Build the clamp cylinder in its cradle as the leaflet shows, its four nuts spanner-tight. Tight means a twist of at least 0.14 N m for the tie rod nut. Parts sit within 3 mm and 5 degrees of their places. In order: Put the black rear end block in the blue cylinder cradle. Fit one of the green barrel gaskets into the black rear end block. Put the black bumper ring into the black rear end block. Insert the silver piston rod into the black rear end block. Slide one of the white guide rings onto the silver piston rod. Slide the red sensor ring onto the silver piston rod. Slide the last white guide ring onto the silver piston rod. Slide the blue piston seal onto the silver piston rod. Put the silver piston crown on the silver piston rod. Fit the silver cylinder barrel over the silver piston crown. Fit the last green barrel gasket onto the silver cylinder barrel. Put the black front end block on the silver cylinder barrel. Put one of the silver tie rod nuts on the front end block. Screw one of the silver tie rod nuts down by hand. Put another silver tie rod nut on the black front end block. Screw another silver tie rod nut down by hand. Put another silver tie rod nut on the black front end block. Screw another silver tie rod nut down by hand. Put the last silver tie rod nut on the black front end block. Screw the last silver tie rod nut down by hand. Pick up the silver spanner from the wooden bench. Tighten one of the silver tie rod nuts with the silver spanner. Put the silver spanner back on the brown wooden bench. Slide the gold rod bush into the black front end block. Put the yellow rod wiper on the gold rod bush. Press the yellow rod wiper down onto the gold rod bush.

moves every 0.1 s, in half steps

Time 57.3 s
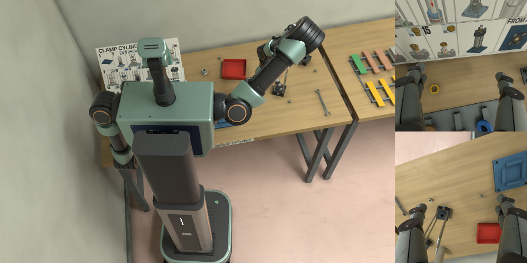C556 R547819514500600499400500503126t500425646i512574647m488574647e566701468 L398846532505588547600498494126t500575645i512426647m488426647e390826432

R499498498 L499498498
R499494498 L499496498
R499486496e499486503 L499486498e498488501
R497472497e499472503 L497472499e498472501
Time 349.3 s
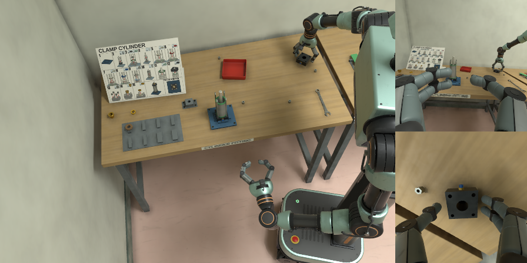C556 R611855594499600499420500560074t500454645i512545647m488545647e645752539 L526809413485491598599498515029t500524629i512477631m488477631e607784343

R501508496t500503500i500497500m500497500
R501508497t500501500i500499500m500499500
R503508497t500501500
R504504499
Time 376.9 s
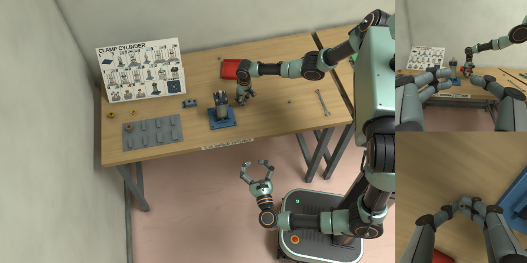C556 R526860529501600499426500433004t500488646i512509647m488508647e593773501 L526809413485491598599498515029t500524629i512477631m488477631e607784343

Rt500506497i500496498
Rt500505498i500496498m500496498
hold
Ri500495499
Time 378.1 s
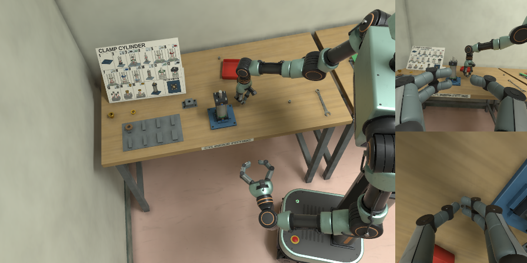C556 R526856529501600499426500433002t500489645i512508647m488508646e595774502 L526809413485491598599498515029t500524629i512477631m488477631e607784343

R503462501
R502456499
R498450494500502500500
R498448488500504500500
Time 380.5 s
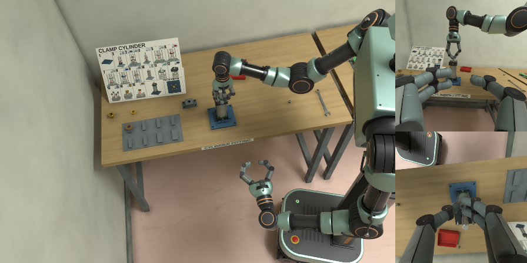C556 R498810493501600500401500487002t500489645i512508647m488508646e576766480 L526809412485491598599498515029t500524629i512477631m488477631e608784343

R463500521500508500500
R469504528
R480504526
R488504521
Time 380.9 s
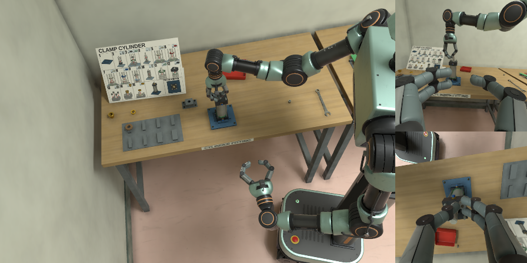C556 R492811498501600500401501490002t500489645i512508647m488508646e569759484 L526809413485491598599498515029t500524629i512477631m488477631e608784343

R498506518501502502500
R504508511
hold
hold
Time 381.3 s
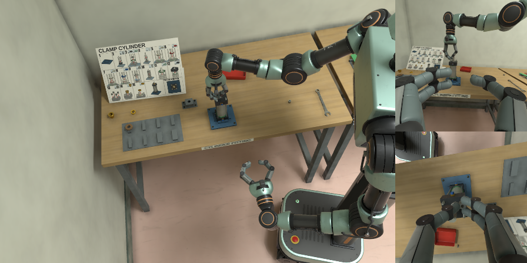C556 R492813501500600500400500490002t500489645i512508647m488508646e569759486 L526809413485491598599498515029t500524629i512477631m488477631e608784343

hold
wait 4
R504498501500498500500
R503498501500496500500
R503498501500494500500
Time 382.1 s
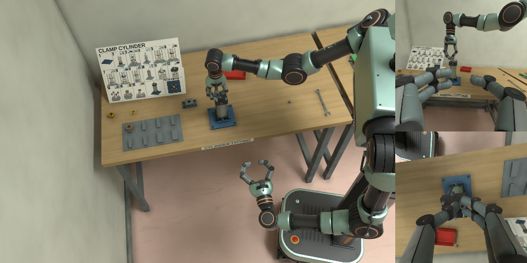C556 R492813501500600500401500489002t500489645i512508647m488508646e569759486 L526809413485491598599498515029t500524629i512477631m488477631e608784343

R502500499500490500500
R504502499500488500500
R504502499500488500500
R504500501500488500500
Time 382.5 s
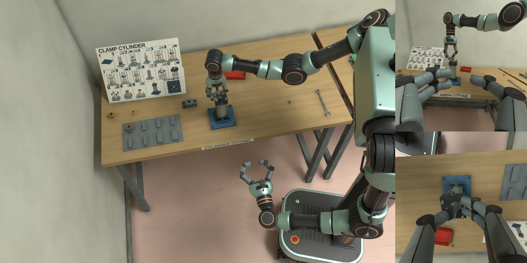C556 R492813501501600500402501480002t500489645i512508647m488508646e569759486 L526809413485491598599498515029t500524629i512477631m488477631e608784343

R503500501500490500500
R503498501500494500500
R502498499
hold
hold
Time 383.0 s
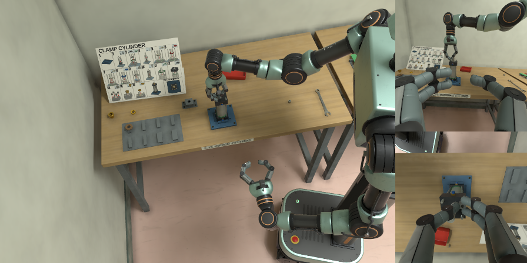C556 R492814501501600500403501477002t500489645i512508647m488508646e569759486 L526809413485491598599498515029t500524629i512477631m488477631e608784343

hold
R502500499
hold
R504500499
R504500501
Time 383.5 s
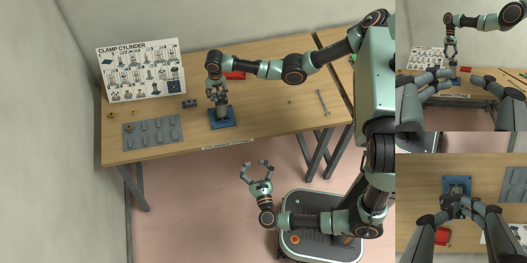C556 R492814501501600500403501477002t500489645i512508647m488508646e569759486 L526809413485491598599498515029t500524629i512477631m488477631e608784343

hold
R502500499
R504500499
hold
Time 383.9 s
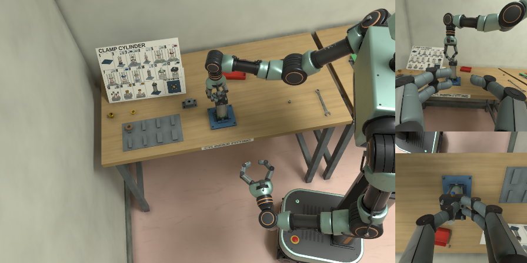C556 R492814501501600500403501477002t500489645i512508647m488508646e569759486 L526809413485491598599498515029t500524629i512477631m488477631e608784343

R503500501
hold
R502500499
hold
hold
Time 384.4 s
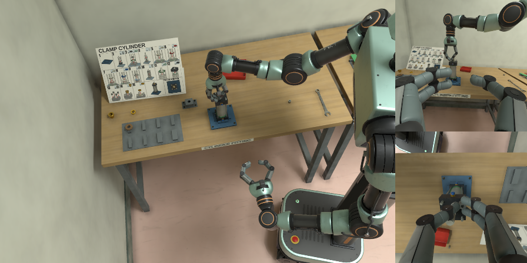C556 R492815501501600500403501477002t500489645i512508647m488508646e569759486 L526809413485491598599498515029t500524629i512477631m488477631e608784343

R504498499
hold
R504500501
hold
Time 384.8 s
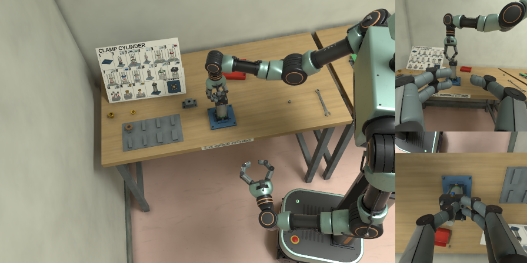C556 R492815501501600500403501477002t500489645i512508647m488508646e569759486 L526809413485491598599498515029t500524629i512477631m488477631e608784343

R504502501
hold
hold
Rt500505498i500494497m500495498
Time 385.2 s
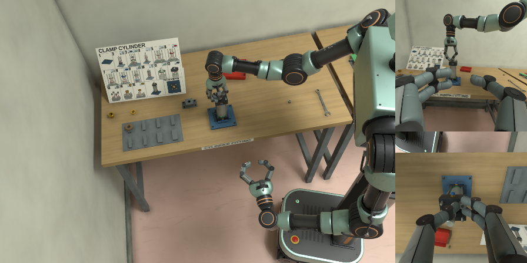C556 R492816501501600500403501477002t500489645i512508647m488508646e570759486 L526809413485491598599498515029t500524629i512477631m488477631e608784343

hold
hold
Rt500506498i500495498
hold
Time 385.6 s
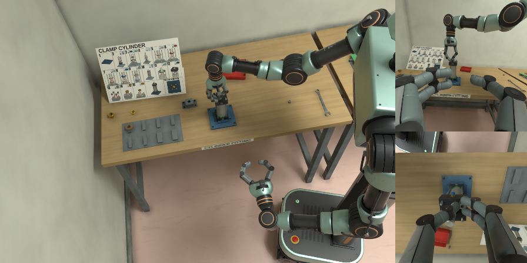C556 R492816501501600500403501477002t500489645i512507646m488508646e570759486 L526809413485491598599498515029t500524629i512477631m488477631e608784343

R504496499
hold
hold
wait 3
R503498497
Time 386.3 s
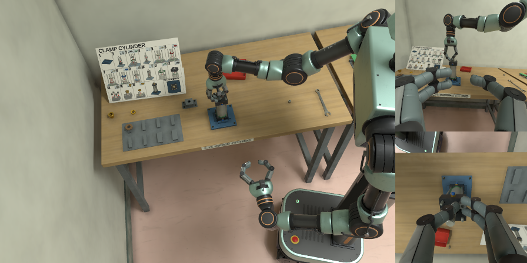C556 R492816501501600500403501477002t500489645i512508646m488508646e570759486 L526809413485491598599498515029t500524629i512477631m488477631e608784343

hold
R504500499
hold
hold
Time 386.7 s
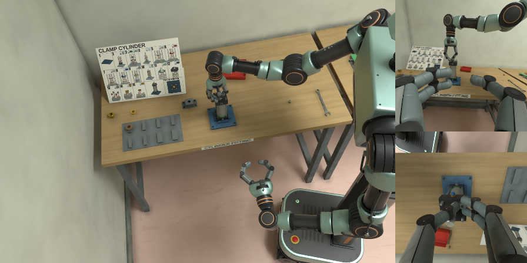C556 R492816501501600500403501477002t500490645i512507646m488508646e570759486 L526809413485491598599498515029t500524629i512477631m488477631e608784343

R502498499
hold
R504500499
hold
hold
R502498499
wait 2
Ri500496499
hold
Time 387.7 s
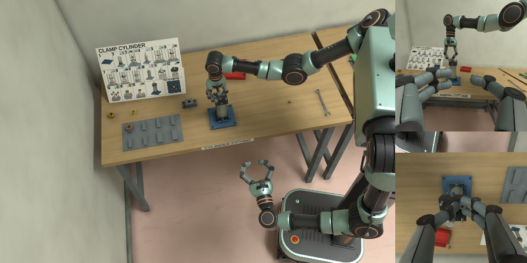C556 R492816501501600500403501477002t500489645i512507647m488508646e569759486 L526809413485491598599498515029t500524629i512477631m488477631e608784343

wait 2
R504498499501502502500
R504498499501512502500
R504500499500528500500
R501500497500548500500
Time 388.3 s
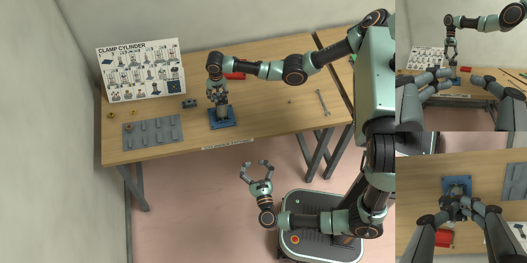C556 R492816501500600500401500486002t500489645i512507647m488508646e570760486 L526809413485491598599498515029t500524629i512477631m488477631e608784343

R501498497500564500500
R501498497500570500500
R501498497500572500500
R501498497500572500500
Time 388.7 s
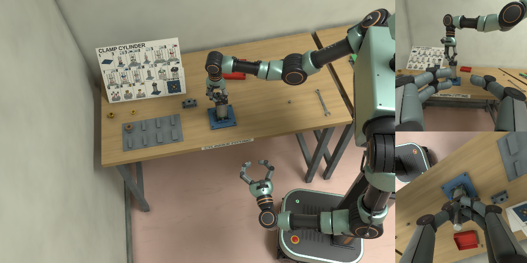C556 R491816500500600500406500534002t500489645i512507647m488508646e569759486 L526809413485491598599498515029t500524629i512477631m488477631e608784343

R499498498500568500500
R499498498500556500500
R502498499501542502500
R502498499501522502500
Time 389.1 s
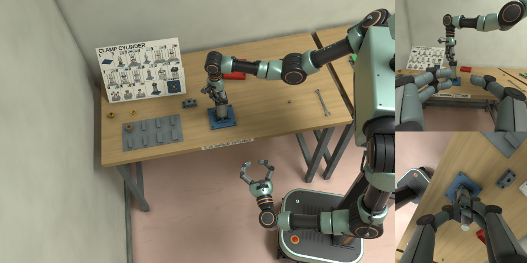C556 R491816500500600500428500569002t500489645i512507647m488508646e569758486 L526809413485491598599498515029t500524629i512477631m488477631e608784343

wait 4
Rt500504498i500498499m500497499
Rt500501500i500499500m500499500
Rt500498500i500502500m500502500
Rt500497500i500503500m500503500
Rt500496500i500504500m500504500
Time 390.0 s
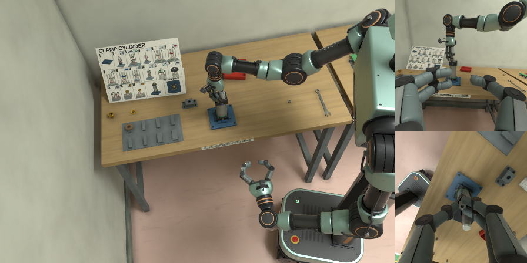C556 R490816500500600500430500571006t500487645i512509647m488510647e569759486 L526809413485491598599498515029t500524629i512477631m488477631e607784343

Rt500496500i500505500m500504500
Rt500498500m500504500
hold
Ri500503500
hold
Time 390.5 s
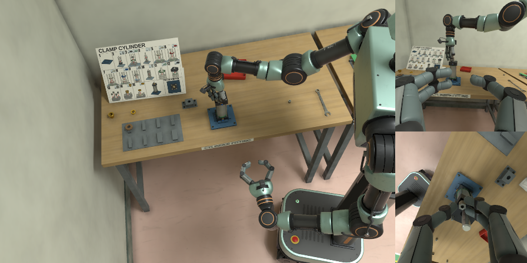C556 R490816500500600500430500571013t500484645i512514647m488515647e569759486 L526809413485491598599498515029t500524629i512477631m488477631e608784343

R504498501500492500500
R504500501500476500500
R503500501500452500500
R503498501500422500500
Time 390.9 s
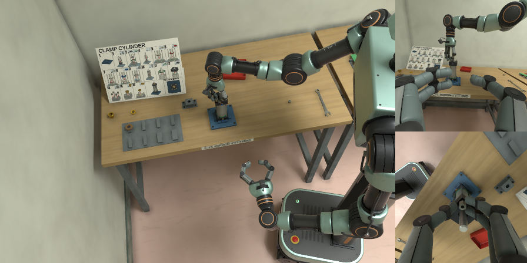C556 R491816500500600500415500552014t500484645i512515647m488515647e569759486 L526809413485491598599498515029t500524629i512477631m488477631e608784343

R503496503500402500500
R505498502500394500500
R505500502500408500500
R503500501500434500500
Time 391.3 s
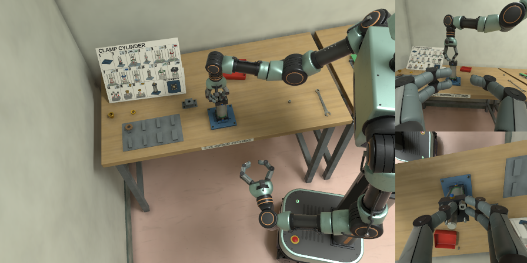C556 R492816501500600500401500486014t500484645i512515647m488515647e570759486 L526809413485491598599498515029t500524629i512477631m488477631e608784343

R503498501500462500500
hold
R502498499500496500500
R502498499
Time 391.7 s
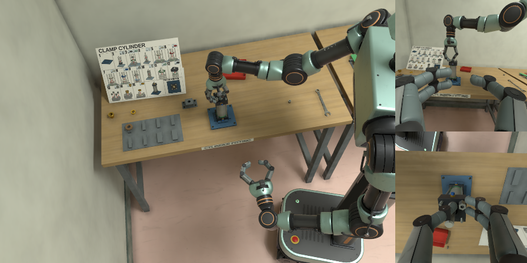C556 R492816501500600500403500474014t500484645i512515647m488515647e570759486 L526809413485491598599498515029t500524629i512477631m488477631e608784343

Rt500505500i500495500m500495500
hold
Rt500505500i500495500m500495500
Rt500501500i500494500m500495500
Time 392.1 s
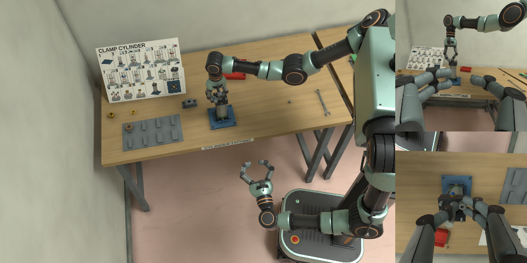C556 R492816501500600500403500474006t500488646i512511647m488511647e570759486 L526809413485491598599498515029t500524629i512477631m488477631e608784343

Ri500495500m500495500
Rt500499500i500494500m500499500
R504498499500508500500t500504499i500499499m500498499
R504498499500524500500t500508497i500497498m500496498
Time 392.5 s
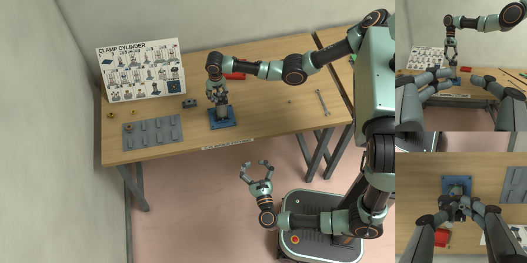C556 R492816501500600500402500479004t500488646i512508647m488509647e570759486 L526809413485491598599498515029t500524629i512477631m488477631e608784343

R504498499500550500500t500510496i500497497m500494497
R503498497500578500500
R503496497500596500500i500495498m500493497
R501496497500606500500t500508497i500494498
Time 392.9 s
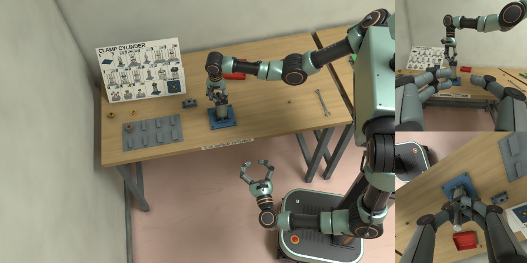C556 R491817500501600500406501535002t500490645i512508646m488509647e569759486 L526809413485491598599498515029t500524629i512477631m488477631e608784343

R501496497500594500500m500492497
R502496499501566502500
R502496499501536502500t500504499i500497499m500496499
R503496501500516500500t500500499i500501500m500501500
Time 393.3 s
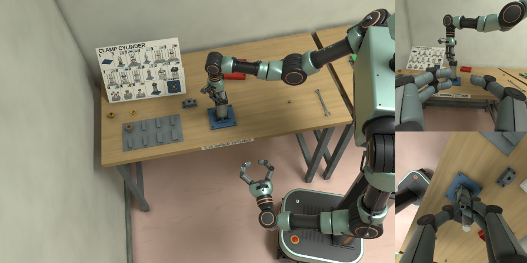C556 R491816500500600500429500571002t500489646i512508647m488509647e569759486 L526809413485491598599498515029t500524629i512477631m488477631e608784343

Rt500499500i500502500m500502500
Rt500497500i500503500m500503500
Rt500496500i500504500m500504500
Ri500504500m500504500
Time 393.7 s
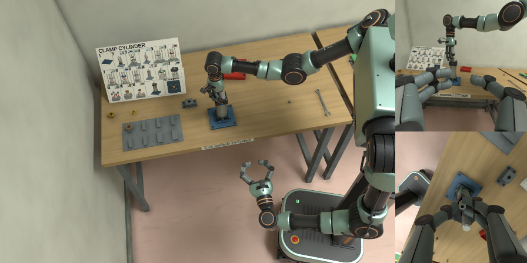C556 R490816500501600500430500571009t500486646i512511647m488513647e569758486 L526809413485491598599498515029t500524629i512477631m488477631e608784343

Ri500504500
Ri500502500
Ri500502500
hold
R504498499500492500500
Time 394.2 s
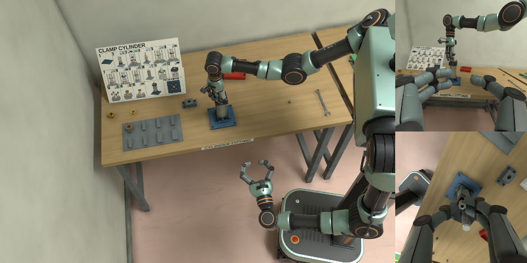C556 R491816500501600500430500571013t500484646i512514647m488515647e569758486 L526809413485491598599498515029t500524629i512477631m488477631e608784343

R504498499500476500500i500501500
R504498499498450501500
R503498501498422501500
R503498503500402500500
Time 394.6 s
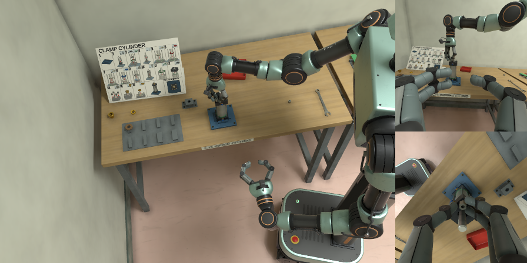C556 R491816500500600499410501543014t500484646i512515647m488515647e569759486 L526809413485491598599498515029t500524629i512477631m488477631e608784343

R503498503501396502500
R503498501501408502500
R503498501500436500500
R503496501500462500500
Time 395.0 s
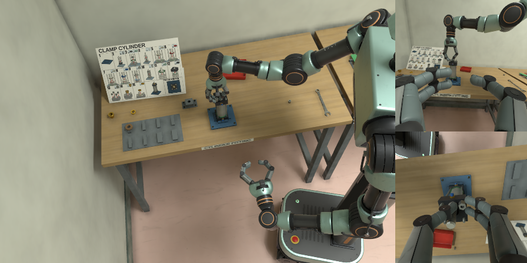C556 R492816501500600500401500486014t500484646i512515647m488515647e570759486 L526809413485491598599498515029t500524629i512477631m488477631e608784343

R503496501500484500500
hold
R502498499
Rt500505500i500495500m500494500
hold
